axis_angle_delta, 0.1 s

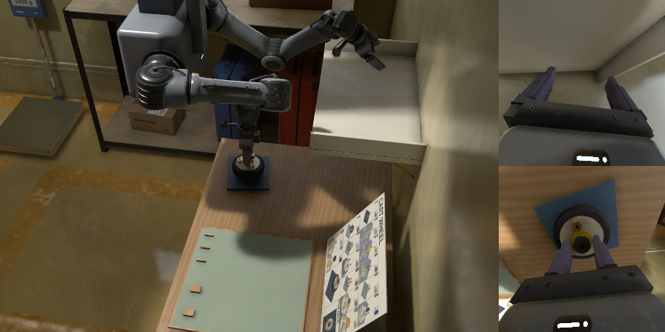R 236 55 99, 0 0 -100, -7 100 0, 42. L 662 243 462, 59 38 -71, -22 92 31, 94. Base. Camera 529 -1406 1459, -14 71 -69, 98 18 -2

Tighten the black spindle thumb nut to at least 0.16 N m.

right position: 0.0 0.0 0.0; rotation: 0.00 0.00 -1.00 0.3; gripper: 0.2
left position: 0.0 0.0 0.0
base: 0.0 0.0 0.0
